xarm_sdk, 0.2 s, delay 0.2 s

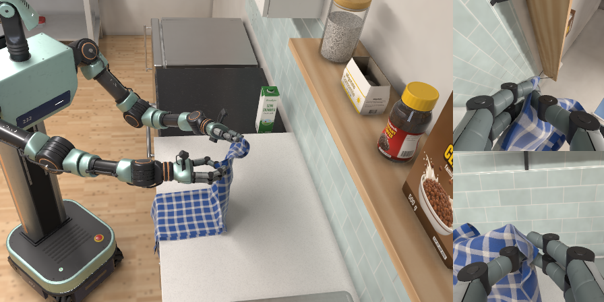R 829 122 1212, 71 71 0, 71 -71 0, 0, tips 0 -7 146, 12 6 148, -12 5 147. L 774 292 1188, 91 -25 34, -40 -73 55, 0, tips 0 7 146, 12 -3 148, -12 -4 146. Camera 1348 -702 2194, -38 62 -68, 80 59 9
right.set_servo_cartesian([829.2, 122.0, 1212.3, 134.6, -89.8, 90.4])
right.set_gripper_position(0)
right.move_thumb(0.0, -7.4, 145.9)
right.move_index(11.5, 6.0, 147.6)
right.move_middle(-11.5, 5.1, 147.2)
left.set_servo_cartesian([774.3, 291.7, 1187.6, 58.7, -49.6, 99.6])
left.set_gripper_position(0)
left.move_thumb(0.0, 7.5, 145.7)
left.move_index(11.5, -3.1, 147.5)
left.move_middle(-11.5, -3.8, 145.8)

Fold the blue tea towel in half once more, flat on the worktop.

right.set_servo_cartesian([826.2, 117.9, 1196.6, 158.7, -89.7, 68.2])
right.move_thumb(0.0, 11.0, 136.3)
right.move_index(11.5, -9.8, 140.1)
right.move_middle(-11.5, -9.9, 140.1)
left.set_servo_cartesian([765.7, 285.0, 1171.8, 58.3, -49.6, 102.0])
left.move_thumb(0.0, -10.6, 136.4)
left.move_index(11.5, 12.3, 139.7)
left.move_middle(-11.5, 7.7, 139.9)
